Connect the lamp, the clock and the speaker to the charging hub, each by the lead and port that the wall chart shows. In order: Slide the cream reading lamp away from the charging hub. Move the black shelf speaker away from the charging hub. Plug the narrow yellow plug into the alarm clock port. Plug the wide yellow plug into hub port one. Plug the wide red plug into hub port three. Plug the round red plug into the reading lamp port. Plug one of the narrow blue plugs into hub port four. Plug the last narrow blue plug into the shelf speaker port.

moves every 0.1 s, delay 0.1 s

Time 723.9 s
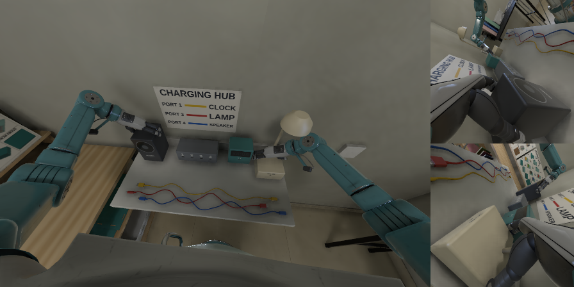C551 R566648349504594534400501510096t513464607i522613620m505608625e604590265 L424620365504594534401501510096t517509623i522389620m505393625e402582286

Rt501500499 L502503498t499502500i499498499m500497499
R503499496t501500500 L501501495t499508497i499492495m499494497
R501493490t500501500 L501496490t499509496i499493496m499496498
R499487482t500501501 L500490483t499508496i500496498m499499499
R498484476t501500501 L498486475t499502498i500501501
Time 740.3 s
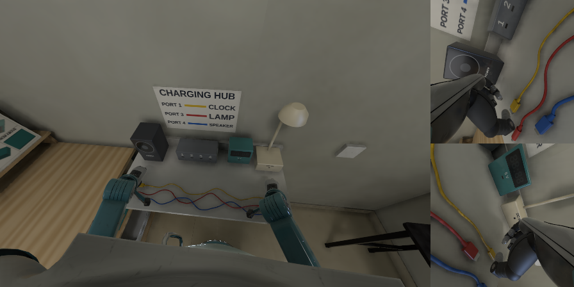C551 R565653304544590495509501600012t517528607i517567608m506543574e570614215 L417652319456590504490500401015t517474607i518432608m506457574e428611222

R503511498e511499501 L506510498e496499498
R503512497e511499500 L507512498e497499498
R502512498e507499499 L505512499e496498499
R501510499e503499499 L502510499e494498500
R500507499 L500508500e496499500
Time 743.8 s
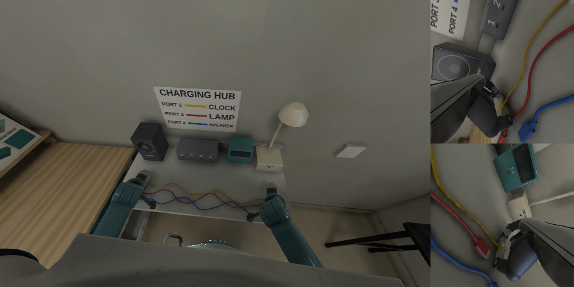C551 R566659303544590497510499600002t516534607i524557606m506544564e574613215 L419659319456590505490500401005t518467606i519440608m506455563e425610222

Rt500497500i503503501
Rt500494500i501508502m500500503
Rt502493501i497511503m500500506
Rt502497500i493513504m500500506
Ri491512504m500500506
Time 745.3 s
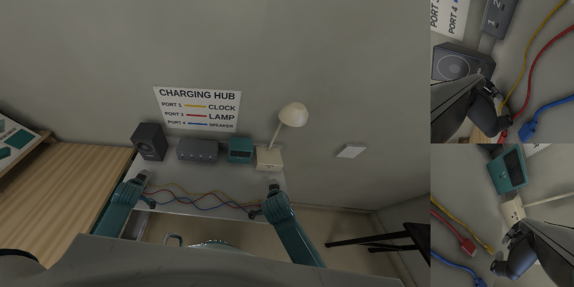C551 R566651303544590495510500600009t518530606i518566607m506543573e574613215 L419659319456590505490500401005t518468606i519440608m506455563e425610222

hold
hold
R500505500
R500509500
R500508499
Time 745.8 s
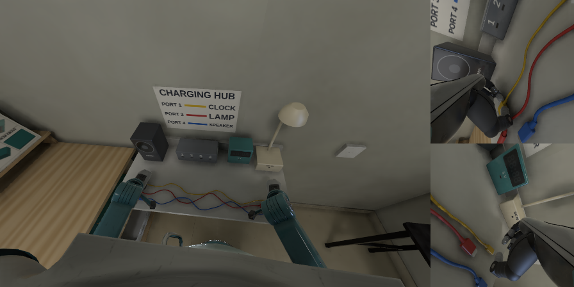C551 R566651303544590495510500600012t518528606i518566608m506543574e574613215 L419659319456590505490500401005t518468606i519440608m506455563e425610222

R500503500
hold
hold
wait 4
R500503500500495500500
R499506500500489500500
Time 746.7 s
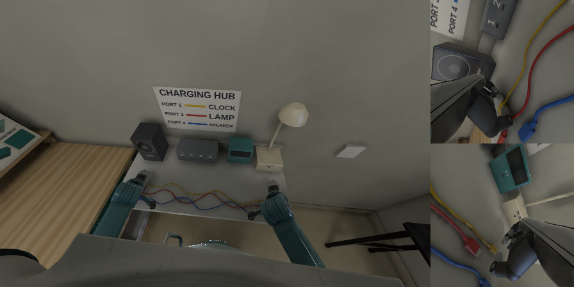C551 R566653303544590495510500600012t518528606i518566608m506543574e574613215 L419659319456590505490500401005t518468606i519440608m506455563e425610222

R499509500500484500500
R499511500500483500500
R500512500500488500500
R500510500
R500508500
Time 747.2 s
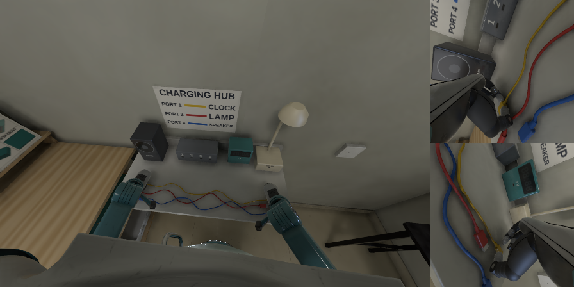C551 R566658303544590506486500599012t518528606i518566608m506543574e583611213 L419659319456590505490500401005t518468606i519440608m506455563e424610222

R499505500
R499505499
Rt500503500i500498501
Rt500505500i500496501
hold
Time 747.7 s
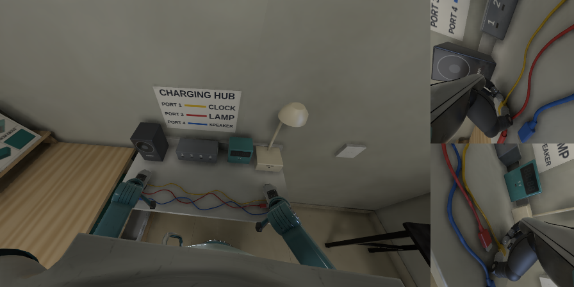C551 R566659303544590507485500599010t517529606i518565607m506543574e583611212 L419659319456590505490500401005t518467606i519440608m506455563e425610222

Ri500496501
Ri500496500
Rt500502501i500496501
Ri500496501
Rt501503500i501496501
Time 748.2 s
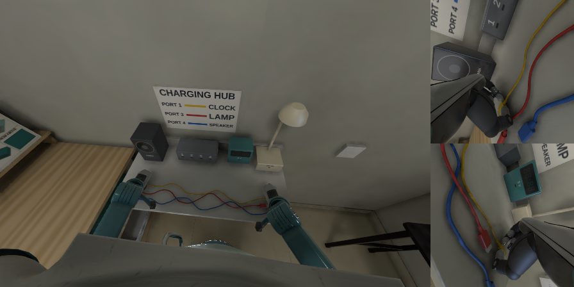C551 R566659304544590507485499599004t517533606i518561607m506543574e583611213 L419659319456590505490500401005t518467606i519440608m506455563e425610222

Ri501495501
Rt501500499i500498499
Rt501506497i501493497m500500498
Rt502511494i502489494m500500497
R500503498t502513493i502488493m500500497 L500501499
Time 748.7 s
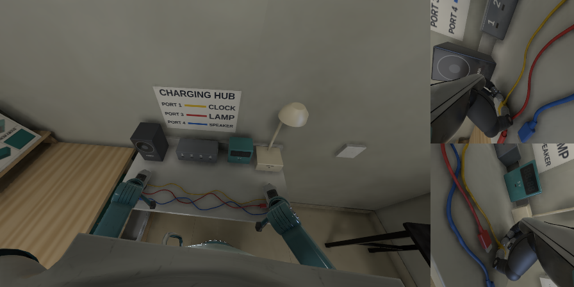C551 R566659304544590507485499599002t517534606i518559607m506543573e583611213 L419659319456590505490500401005t518468606i519440608m506455563e425610222

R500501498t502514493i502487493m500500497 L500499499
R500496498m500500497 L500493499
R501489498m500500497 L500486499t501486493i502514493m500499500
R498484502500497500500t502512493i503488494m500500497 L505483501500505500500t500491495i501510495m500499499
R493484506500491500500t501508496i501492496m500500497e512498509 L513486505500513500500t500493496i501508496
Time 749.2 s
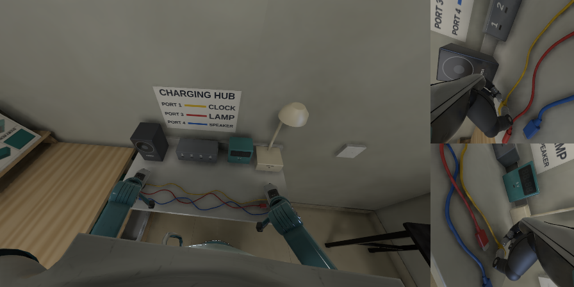C551 R566656303544590506485500599001t517535606i519559607m506543569e584611212 L419655318456590505489500401005t518468607i518440608m506455563e424610222

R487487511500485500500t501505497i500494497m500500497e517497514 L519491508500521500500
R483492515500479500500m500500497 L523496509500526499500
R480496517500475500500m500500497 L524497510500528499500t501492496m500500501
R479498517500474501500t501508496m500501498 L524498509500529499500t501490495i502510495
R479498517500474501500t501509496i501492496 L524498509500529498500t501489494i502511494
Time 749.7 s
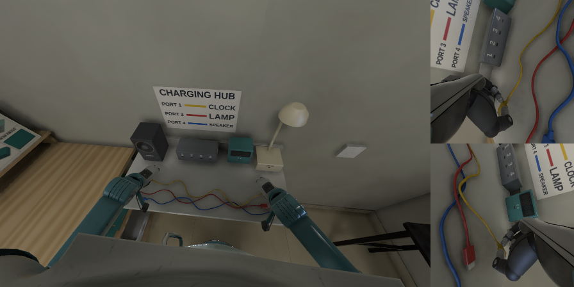C551 R557651310539589521452500588002t518534606i519558607m507543564e592609220 L431651323462590522450500414006t518468607i518440608m506455562e411606225

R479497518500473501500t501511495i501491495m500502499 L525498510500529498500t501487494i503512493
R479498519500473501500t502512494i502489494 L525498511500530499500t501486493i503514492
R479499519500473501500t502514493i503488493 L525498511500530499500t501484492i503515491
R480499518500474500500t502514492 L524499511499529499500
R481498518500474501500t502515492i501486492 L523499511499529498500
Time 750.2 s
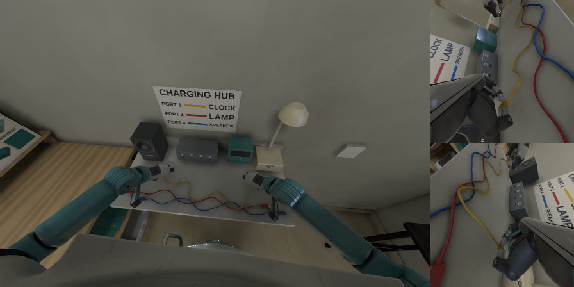C551 R545651320525590537417500556002t518535606i524558608m507545563e602603235 L444650329479590538413500451005t518467607i519441608m506454563e394596241

R480498518499474501500i495487492 L523498511500529498500t502484491e490482540
R481498519499473501500 L523498512500529499500e499488538
R483499519500476501500 L522499513500528499500e507494535
R488500520500481501500 L518500514499525499500
R492501519500487501500 L514501515500518499500
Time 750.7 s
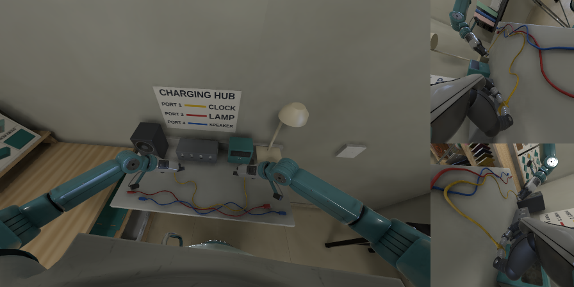C551 R535650330506590544401500514001t517535606i521558608m507545563e605595255 L457650335501591542400501500005t519468607i518441608m506454563e390589261

R498503519 L510503518500509499500
R500504516500498500500t503511494i500489493 L506504517t500488493i502511494
R501503512t503506497i499493496m500500499 L503503513t500490494i502509495m500500499
R500502508 L501502508t500492495i502507496
R500501504 Li501507496
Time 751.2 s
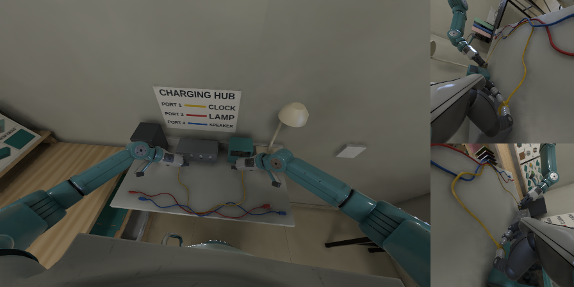C551 R534651338502590544400500505002t518535607i520558608m507545562e601592264 L461652343507591541401502513006t519468607i518441608m506454562e397591270

Rt501507496i500494496
hold
hold
hold
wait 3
R497500502497500498500 L501499502497501503500
